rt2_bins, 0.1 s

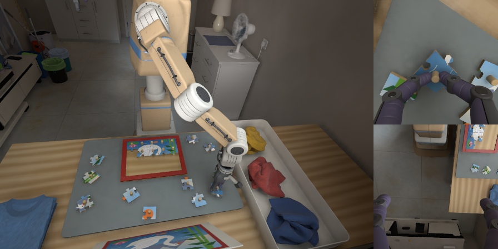R 278 54 616, 0 0 -100, 0 100 0, 126, tips 0 -74 146, 0 74 147. L -231 591 48, 0 0 -100, 85 53 0, 7, tips 0 12 146, 0 -12 146. Base. Camera 59 970 805, -21 -71 -68, -98 19 10

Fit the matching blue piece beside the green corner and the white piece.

0 128 128 128 128 128 128 0 128 128 128 128 128 128 129 127 134 128 128 130 255 128 128 128 128 128 128 128 128 128
